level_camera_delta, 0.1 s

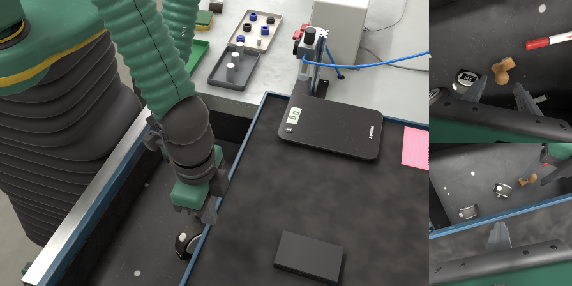R -9 676 508, 13 99 11, 33 -15 93, 0. L -27 809 687, 24 94 -25, 71 0 70, 62. Camera 891, 0 70 72, 100 0 0

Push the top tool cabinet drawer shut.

R445504517509499504500 L500449500500500500500
